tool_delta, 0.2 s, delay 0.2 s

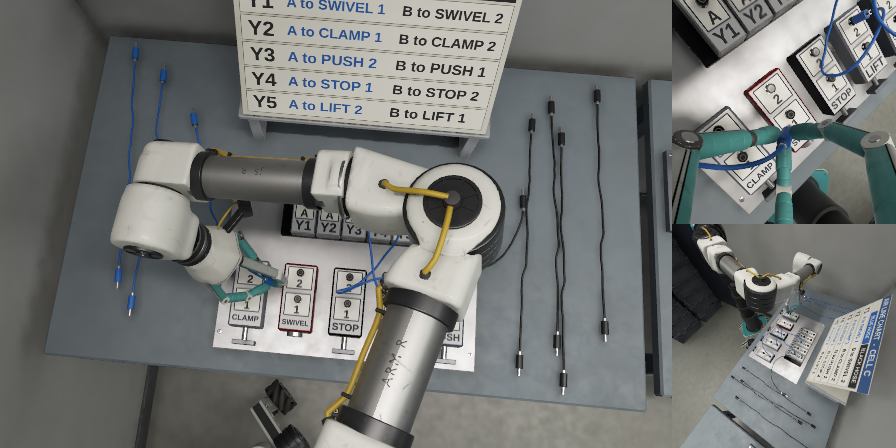R -114 949 144, 38 92 -10, 27 -21 -94, 8, tips 0 -10 198, 11 6 198, -7 4 198. Base. Camera 1083, -1 97 24, 100 1 0

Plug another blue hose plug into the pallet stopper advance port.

R519517509511491469492t499506498i488494495m510494496 B500500500
